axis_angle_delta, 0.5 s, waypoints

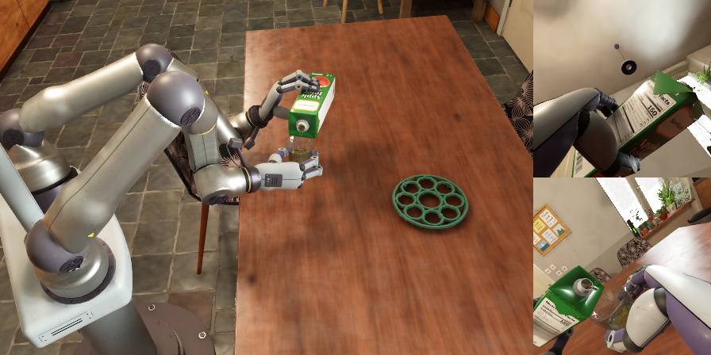R 597 -183 891, 80 53 -29, 55 -84 0, 55, tips 17 12 137, 25 83 138, 6 83 138, -11 28 71. L 696 -88 957, 78 -63 -3, -10 -9 -99, 62, tips 16 -8 137, 26 -87 138, 6 -87 137, -15 -88 134. Camera 128 -947 1697, 31 65 -70, 86 -50 -8

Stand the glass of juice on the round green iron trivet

right position: -0.1 -0.1 0.1; gripper: 4.1; thumb: 0.3 3.3 -0.6; index: -0.1 -1.7 -0.3; middle: 0.0 -1.8 -0.6; ring: 0.0 0.0 0.1
left position: 0.2 0.4 0.4; rotation: 0.65 -0.73 -0.22 1.1; gripper: 4.7; thumb: 0.3 -3.9 -0.7; index: -0.2 1.7 -0.3; middle: 0.0 0.8 -0.2; ring: 0.0 0.5 -0.1
